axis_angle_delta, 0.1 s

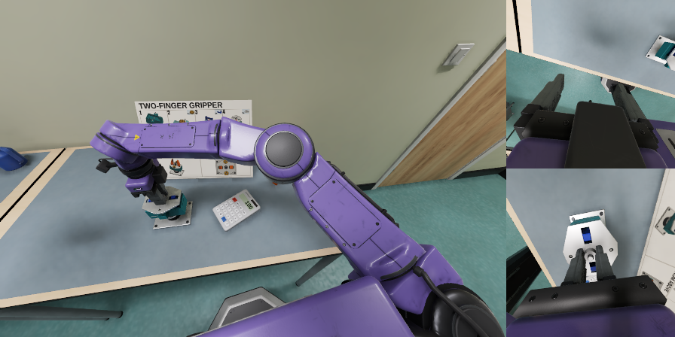R 464 176 920, 0 0 -100, 99 -11 0, 21. L 399 481 1074, 0 0 -100, 0 -100 0, 94. Base. Head -15 48. Camera 126 -20 1354, 65 -17 -74, -26 -97 0

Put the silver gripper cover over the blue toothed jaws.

right position: 0.0 0.0 -0.2; gripper: 0.0
